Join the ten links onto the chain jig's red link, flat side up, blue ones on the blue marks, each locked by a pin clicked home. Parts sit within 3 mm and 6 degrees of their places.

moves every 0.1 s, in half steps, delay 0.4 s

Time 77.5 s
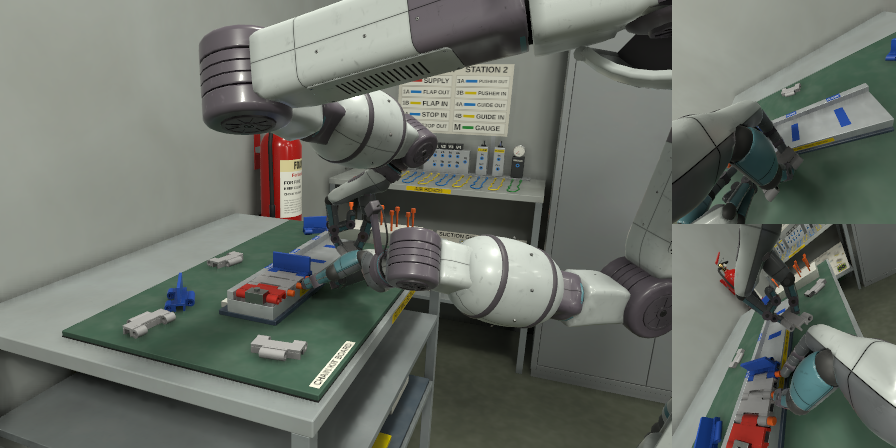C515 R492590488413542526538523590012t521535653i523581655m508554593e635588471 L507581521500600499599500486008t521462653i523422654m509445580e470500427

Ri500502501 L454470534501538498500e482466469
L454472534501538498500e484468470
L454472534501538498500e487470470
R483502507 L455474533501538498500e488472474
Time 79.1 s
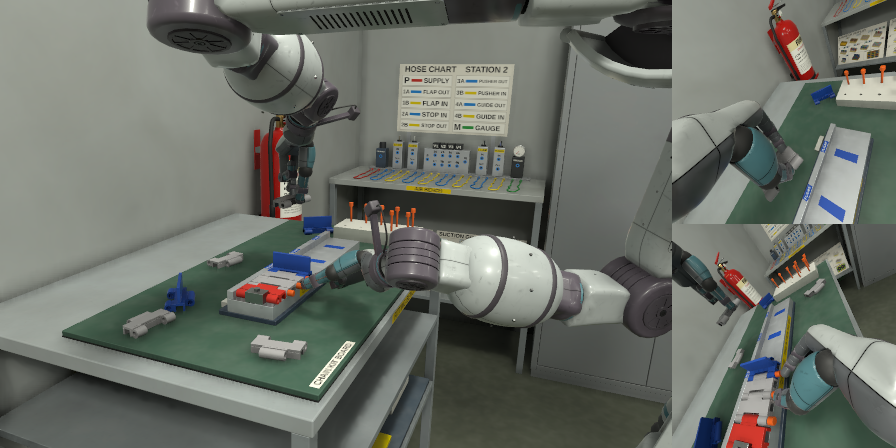C515 R491590488413542526538523589012t521535653i523580655m508554593e635588471 L478560543499600499547500412008t521462653i523422654m509444579e460476412

L495504503
L493506502
hold
L496504502
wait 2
R503502500 L498506496500510500500
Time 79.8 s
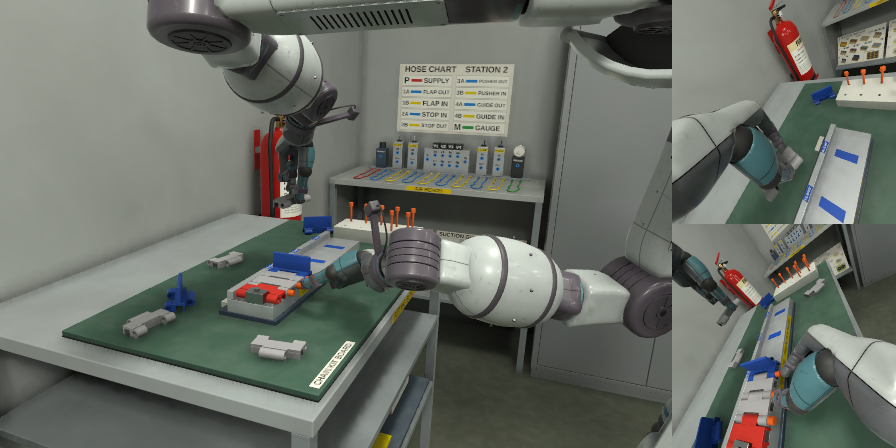C515 R491590488413542526538523590012t521535653i523581655m508554593e635588471 L478561543500600500547500412008t521462653i523422654m509444579e460476411

R524498494501496498500t500501500i500499500 L502510491500522500500
R544486501502492489500i500496499e538502520 L507514483500532500500e493494475
R554466518501488477500t501505499i501492498m500500498e534498540 L514514475500538500500e493492472
R550458544502484470500t500500501i500498500m501500500e522492557 L515510471500540500500e492490469
R541466563502484467500t501500500e513488564 L517514472501540498500e493494472
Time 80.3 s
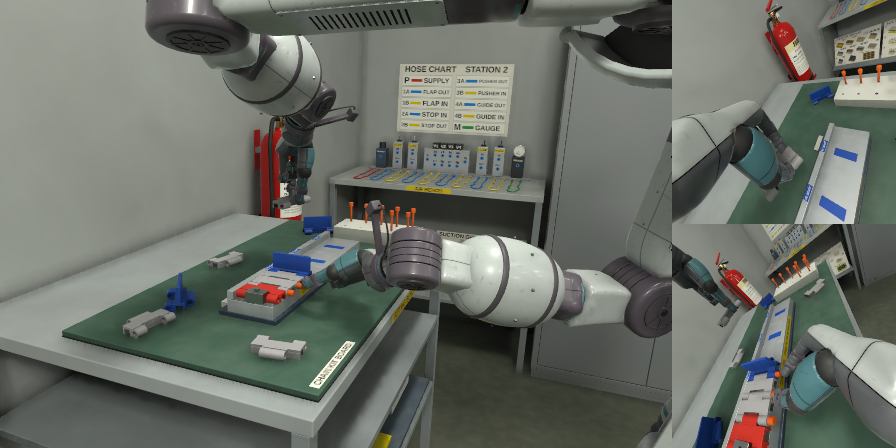C515 R492590488413542526537523590013t521535653i523583656m508554593e636588471 L477561543499600500543500410008t521462653i523422654m509444579e460476411

R533474574502484464500t500502500i500497500m500500499e506486572 L515520471500540497500
R528476580502484464500t500501500i500501500m500500501e499482577 L514520469500540497500
R528476583503484466500e497476580 L515516468500540500500
R530478585503484466500t500499500m500500501e497474580 L518516468500540500500
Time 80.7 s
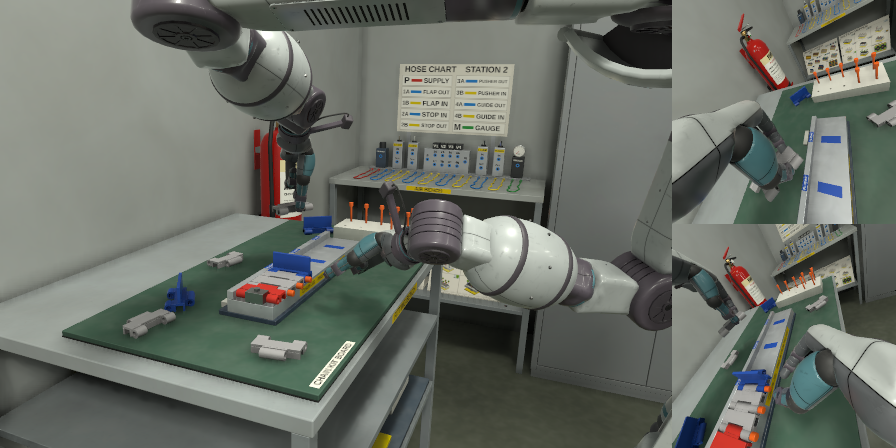C515 R502585493419555519533516593008t521537653i524577655m509554592e642588478 L480564538499600500518500402008t521462653i523422654m509444579e459475406

R528478586502484464500t500499500e494470580 L518516468498540499500
R526480589503484463500e493466581 L518518468500540497500
R524480591505484464500e493462581 L516518469500540497500
R524482591502484464500e494460580 L515520468498540499500
